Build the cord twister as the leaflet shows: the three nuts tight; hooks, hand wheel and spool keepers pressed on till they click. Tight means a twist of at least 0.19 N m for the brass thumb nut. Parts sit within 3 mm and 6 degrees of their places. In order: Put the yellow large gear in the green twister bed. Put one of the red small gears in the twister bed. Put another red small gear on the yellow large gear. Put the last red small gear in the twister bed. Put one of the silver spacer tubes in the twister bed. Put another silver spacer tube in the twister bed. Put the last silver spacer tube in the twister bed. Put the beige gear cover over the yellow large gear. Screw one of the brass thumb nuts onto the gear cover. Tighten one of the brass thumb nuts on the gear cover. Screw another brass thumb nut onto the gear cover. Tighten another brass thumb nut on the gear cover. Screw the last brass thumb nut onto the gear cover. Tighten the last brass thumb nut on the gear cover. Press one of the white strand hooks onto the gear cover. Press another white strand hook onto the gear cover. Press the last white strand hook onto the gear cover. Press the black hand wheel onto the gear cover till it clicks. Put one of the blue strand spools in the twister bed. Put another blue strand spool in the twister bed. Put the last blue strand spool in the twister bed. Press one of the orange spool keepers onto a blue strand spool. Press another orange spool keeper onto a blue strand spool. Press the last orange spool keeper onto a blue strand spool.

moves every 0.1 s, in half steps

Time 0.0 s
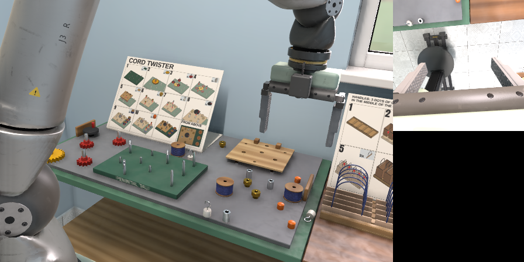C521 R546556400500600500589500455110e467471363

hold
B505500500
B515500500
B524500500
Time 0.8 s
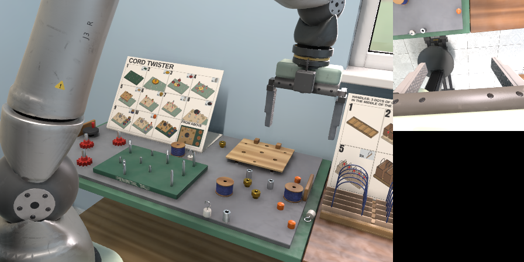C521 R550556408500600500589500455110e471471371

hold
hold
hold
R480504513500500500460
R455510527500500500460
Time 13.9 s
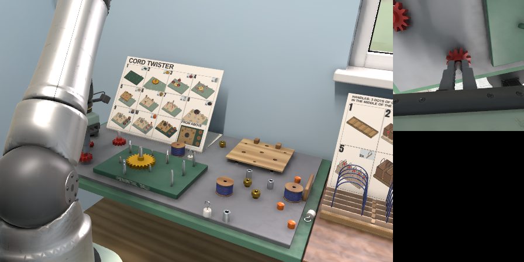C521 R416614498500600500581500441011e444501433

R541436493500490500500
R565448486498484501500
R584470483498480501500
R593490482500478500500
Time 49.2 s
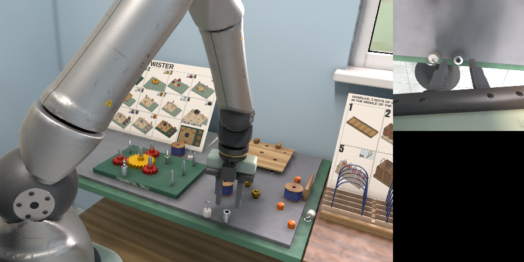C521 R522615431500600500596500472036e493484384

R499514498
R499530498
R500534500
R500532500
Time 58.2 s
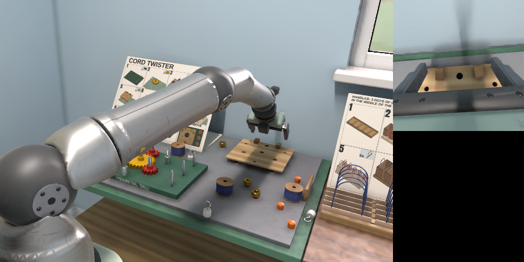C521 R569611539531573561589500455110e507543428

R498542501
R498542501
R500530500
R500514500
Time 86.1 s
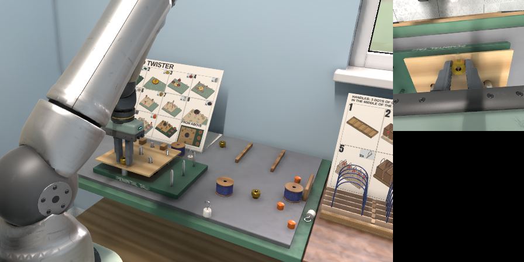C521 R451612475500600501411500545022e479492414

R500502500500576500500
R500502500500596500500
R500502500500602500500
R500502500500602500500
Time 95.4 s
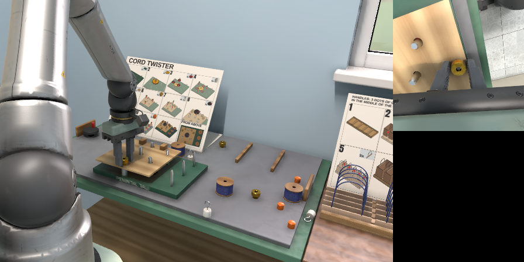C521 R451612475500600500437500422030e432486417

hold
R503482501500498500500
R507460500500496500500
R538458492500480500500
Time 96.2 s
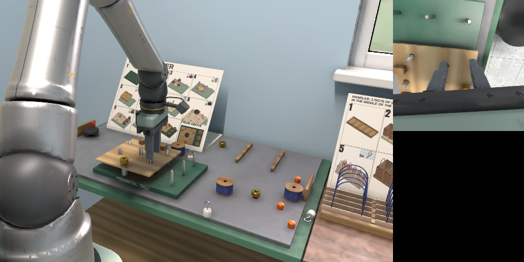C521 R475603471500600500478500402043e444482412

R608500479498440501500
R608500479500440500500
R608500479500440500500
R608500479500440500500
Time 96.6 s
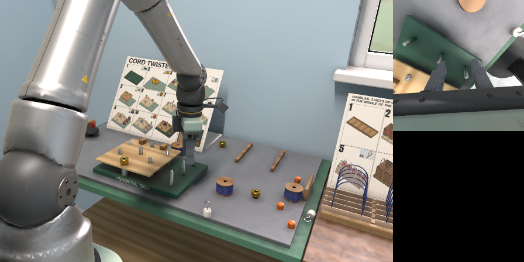C521 R500603466500600500525500403043e459484412

R608500479500440500500
R608500479502442499500
R608500479502442499500
R608500479499440498500
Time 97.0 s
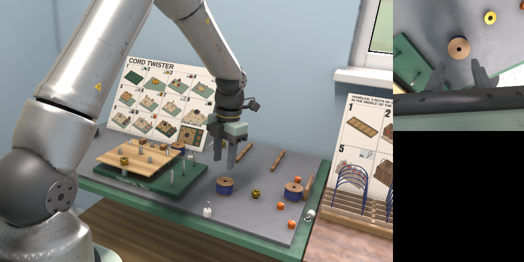C521 R524603462500600500565500424043e475487410

R607502480499440498500
R596524482500448500500
R580550483500456500500
R548558493502472499500
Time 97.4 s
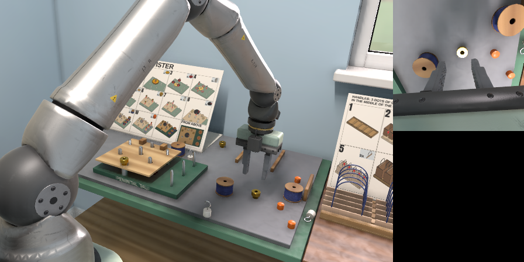C521 R544611458500600500588500453043e490495409

R519550497502490499500
R503532498
hold
hold
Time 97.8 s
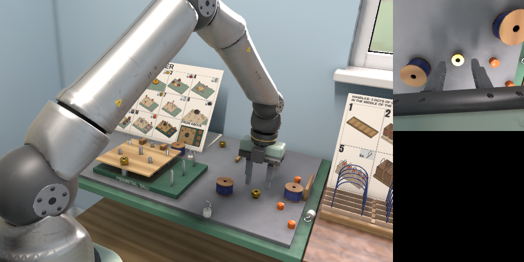C521 R545616458500600500589500455043e494500411

hold
R498520501
R498538501
R498540501
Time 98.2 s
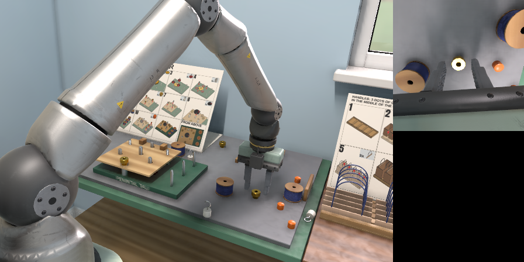C521 R545622458500600500589500455043e495502412

R500526500
R500514500
hold
R500500500
R500500500500500500460
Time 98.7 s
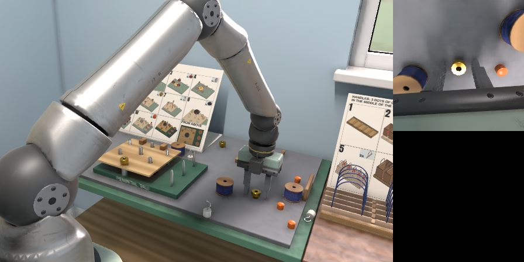C521 R545624458500600500589500455043e496504413

R500500500500498500460
R500500500500500500462
hold
hold
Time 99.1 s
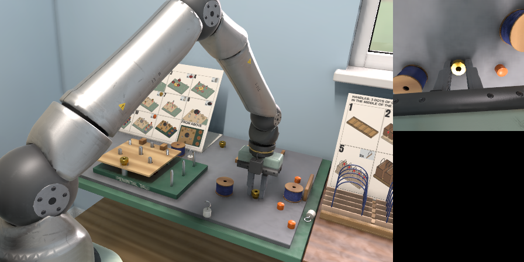C521 R545624458500600500589500455022e496504413

hold
R500482500
R498458501500498500500
R489432505500490500500
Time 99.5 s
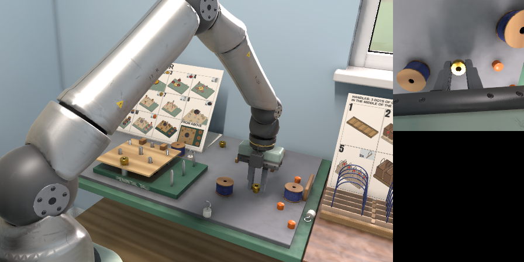C521 R544618458501600500590500456022e495501412

R477418513498478501500
R456424524498458501500
R436442537500438500500
R425468542500428500500
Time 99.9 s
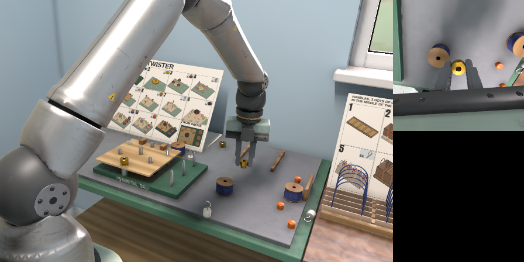C521 R533603465501600500600499493022e487492407

R421488544500424500500
R420498545500424500500
R419500544498424501500
R420500545500424500500
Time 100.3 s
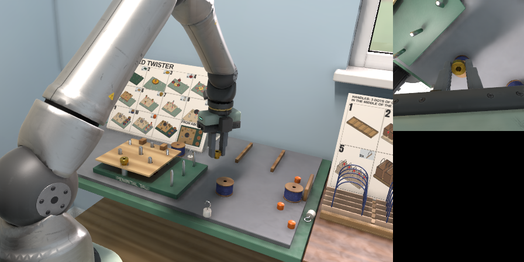C521 R515602474501600500586500550022e483490408

R420500545501424502500
R420498545501424502500
R421500544500424500500
R420502545500424500500
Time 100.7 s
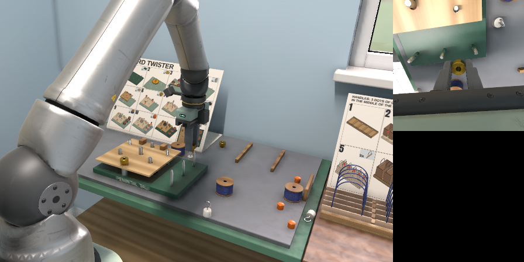C521 R496602484500600500543500590022e481491411

R420500545500424500500
R421500544501424502500
R419500544501424502500
R421500544500424500500
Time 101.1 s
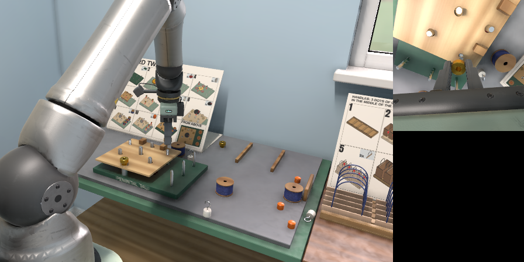C521 R478602494500600500484500599022e479495417

R420500545500424500500
R420500545500424500500
R419502544500424500500
R421504544501424502500
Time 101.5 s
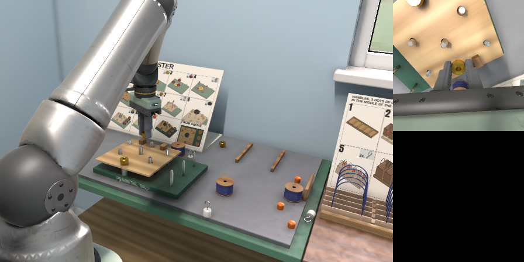C521 R460603504500600500431500573022e476501425

R425508542501428502500
R442514531500446500500
R461518521502464499500
R483512511501482502500
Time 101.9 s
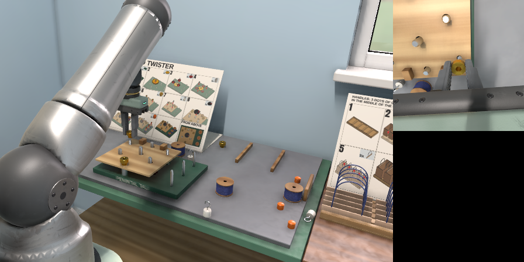C521 R449606510500600500409500542022e473508432

R495504503
hold
hold
R502504499502500499500
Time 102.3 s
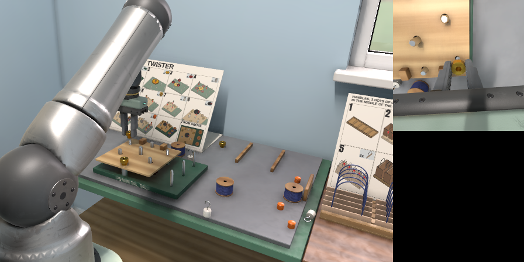C521 R449606510499600500409499542022e473509432

R502510499
R500512500
R500514500
R500516500
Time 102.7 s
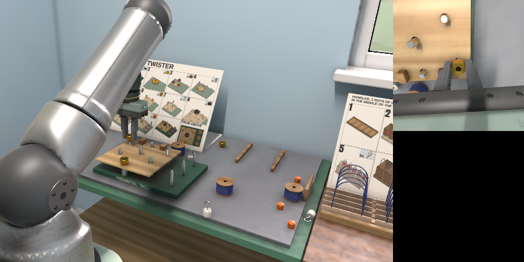C521 R449609510500600500409500542022e473509433

R500518500
R500512500
hold
hold
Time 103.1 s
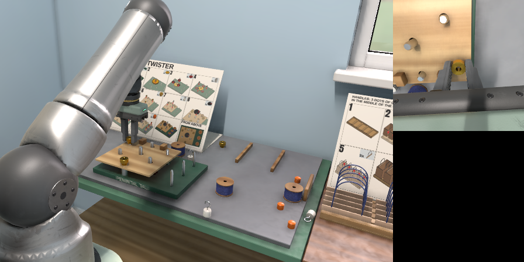C521 R449611510500600500409500542022e473510434

R500502500500544500500
R500502500500588500500
R500502500500600500500
R500502500500600500500
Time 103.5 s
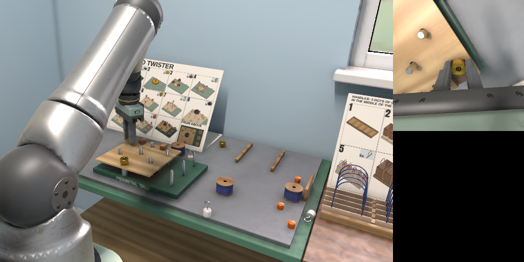C521 R449611510500600500451500587022e469508434

R500502500500600500500
R500502500500600500500
R500502500500602500500
R500502500500602500500
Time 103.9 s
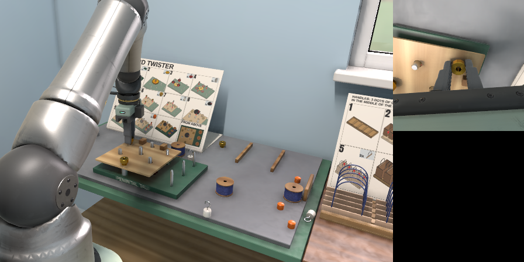C521 R449611510500600501527499596022e462505434

R500502500500602500500
R500502500500600500500
R499502498500600500500
R499502498500600500500
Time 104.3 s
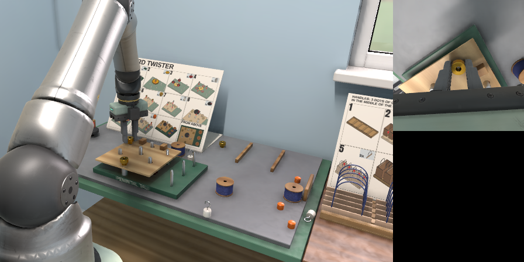C521 R449611510500600500587499549022e454504434

R499502498500600500500
R499502498500602500500
R499502498500602500500
R499502498500600500500
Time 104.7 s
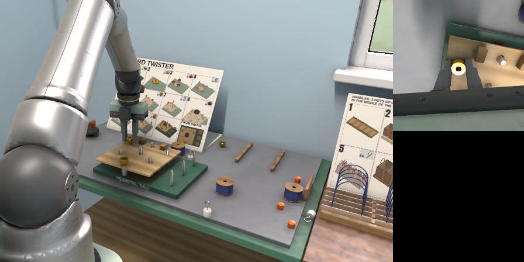C521 R449611510500600500596500473022e447503434

R499502498500600500500
R499502498500602500500
R499502498500600500500
R499502498500600500500
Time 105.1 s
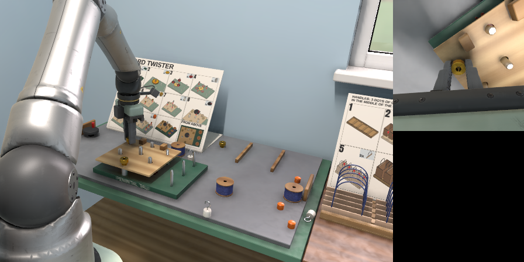C521 R449611510500600500549500413022e440504435

R499502498500602500500
R499504498500600500500
R499504498500600500500
R499504498500602500500
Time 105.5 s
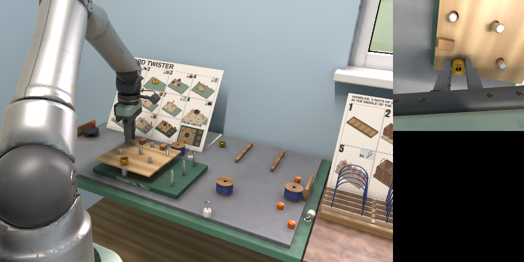C521 R449611510500600500473500404022e433505435

R499504498500600500500
R499504498500600500500
R499504498500602500500
R499504498500594500500
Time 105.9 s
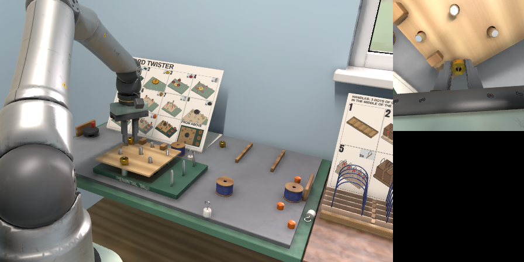C521 R449611510500600500413500451022e426507436

R499502498500556500500
R500502500500518500500
hold
hold
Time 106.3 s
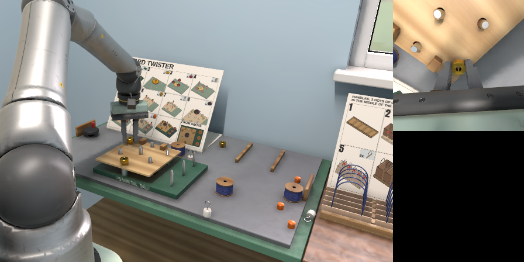C521 R449611510500600500406500465022e424508436

R500504500500500500514
R499504498500500500507
R500502500
hold
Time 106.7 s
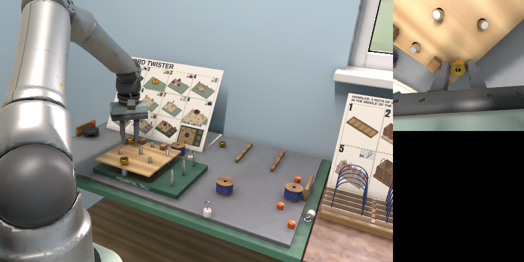C521 R449612510500600500406500466029e424508436

R500494500500492500500
R500488500500476500500
R500486500500450500500
R500492500500420500500
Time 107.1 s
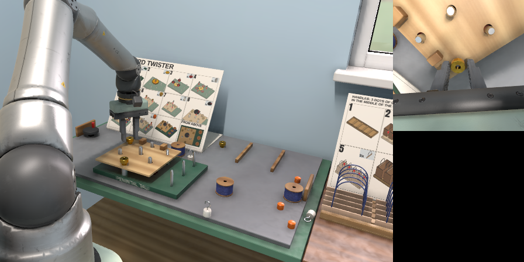C521 R449609510500600500420500440029e426506435

R500498500500400500500
R501500502500394500500
R501500502500394500500
R500500500500394500500
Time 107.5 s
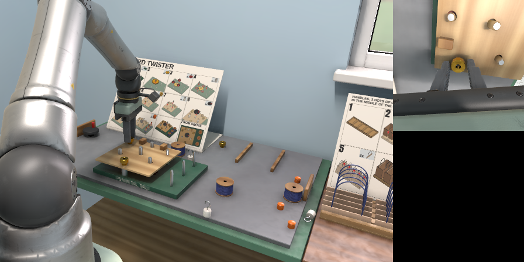C521 R449609510500600500489500401029e433504435

R500500500500394500500
R500500500500394500500
R500500500500394500500
R500500500500394500500
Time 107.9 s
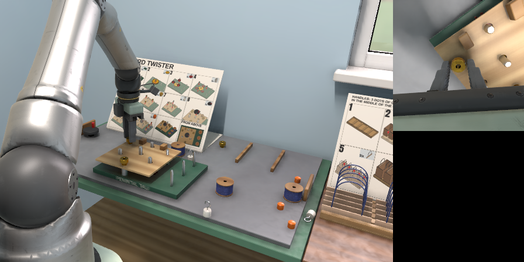C521 R449609510500600500566500425029e440502434

R500500500497394499500
R500500500497396499500
R500502500500396500500
R500500500500394500500
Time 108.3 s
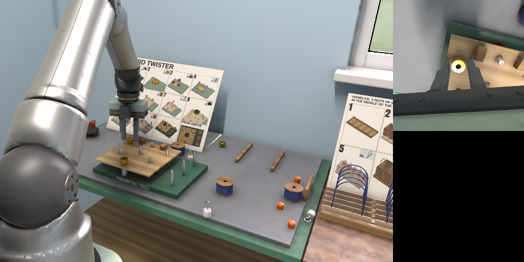C521 R449609510501600500600499496029e447502434

R500500500500394500500
R500500500500394500500
R500500500498394501500
R499500498498394501500
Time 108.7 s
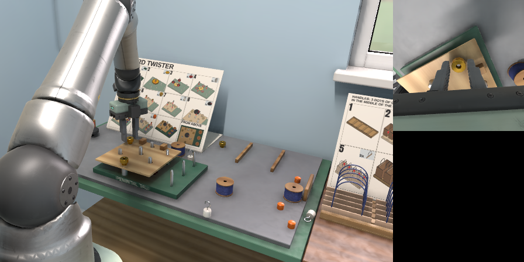C521 R449609510500600500570500571029e455503434

R500500500500394500500
R500500500500394500500
R500502500500396500500
R500502500500396500500
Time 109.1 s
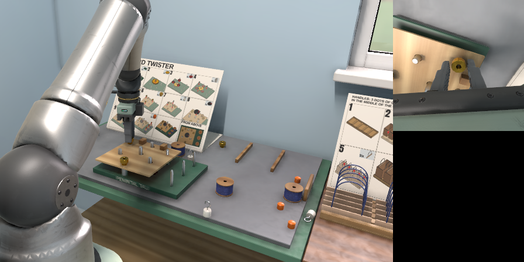C521 R449609510500600500496500600029e463505433

R500500500500394500500
R500500500500394500500
R500500500500394500500
R500500500500394500500
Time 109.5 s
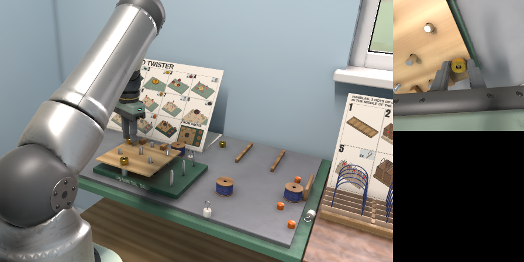C521 R449609510500600500423500564029e470508433

R500500500500420500500
R500500500498464501500
R500500500500492500471
R500500500
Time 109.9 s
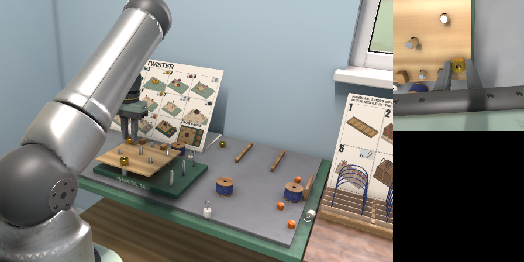C521 R449609510500600500409500542022e473510433

R500500500500500500500
hold
R500500500500524500500
R500500500500566500500
R500500500500592500500
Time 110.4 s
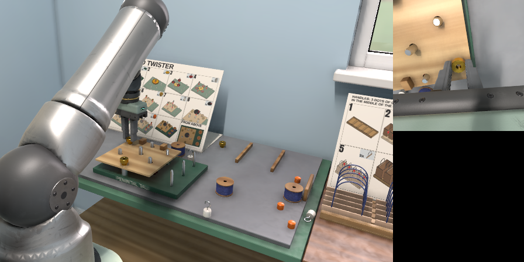C521 R449609510500600500422500562022e471509433

R500500500500600500500
R500500500500602500500
R500500500500602500500
R500500500502600499500
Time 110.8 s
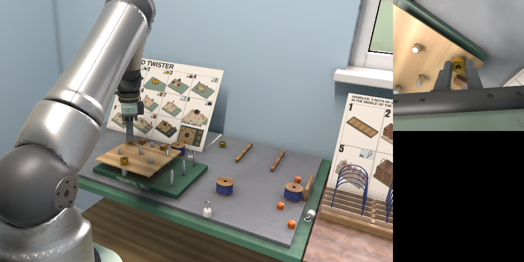C521 R449609510500600500488500599022e464506433

R500500500502600499500
R500500500500602500500
R500500500500602500500
R499500498500600500500
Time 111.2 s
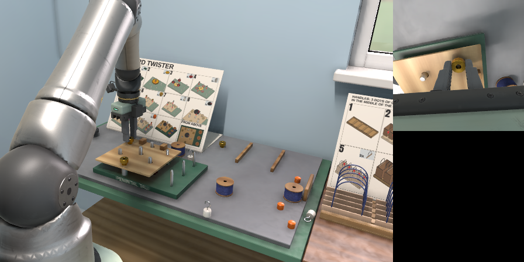C521 R449609510500600500562500578022e457503434

R499500498500600500500
R499500498500600500500
R499500498500600500500
R499500498500602500500
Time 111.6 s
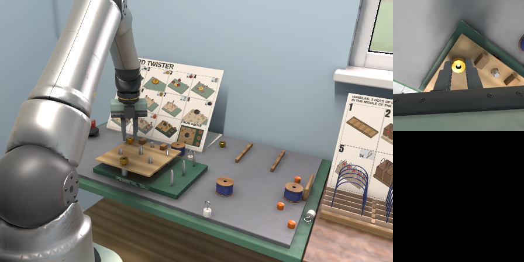C521 R449610510500600500599500512022e450502434

R499500498500602500500
R499500498500600500500
R499500498500600500500
R499500498500600500500
